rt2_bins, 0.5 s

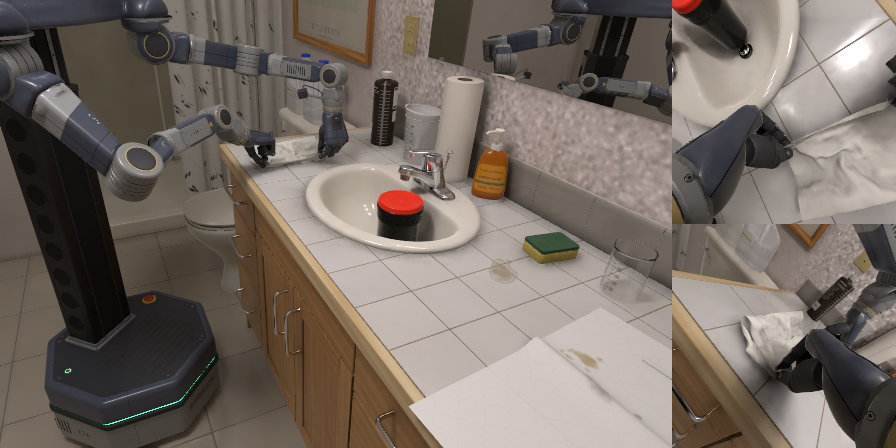R 365 279 816, 10 26 -96, 33 90 28, 0, tips 13 43 124, 16 54 126, 6 45 63, -10 43 56, -22 42 51. L 501 400 825, -45 29 -85, -63 57 53, 0, tips 13 -40 125, 17 -54 125, 7 -43 68, -10 -42 59, -22 -40 53. Camera 967 -859 1324, -27 83 -49, 94 33 3

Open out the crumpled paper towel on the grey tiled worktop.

0 128 128 128 128 128 128 255 128 128 128 128 128 128 128 128 128 128 128 128 128 128 128 128 128 128 128 128 128 214 128 133 127 128 125 128 128 127 130 128 128 128 129 129 130
